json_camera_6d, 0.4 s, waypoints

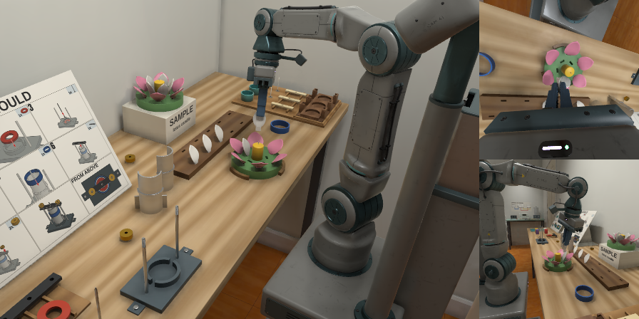R 56 -127 1192, -10 96 27, -13 26 -96, 4. Camera 649, 6 -85 -52
{"arm": {"position": [0.056, -0.127, 1.192], "rotation": [0.987, 0.131, -0.097, -0.128, 0.256, -0.958], "gripper": 0.004}}

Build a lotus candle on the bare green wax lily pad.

{"arm": {"position": [0.059, -0.100, 1.192], "rotation": [0.986, 0.131, -0.099, -0.130, 0.254, -0.958], "gripper": 0.005}}
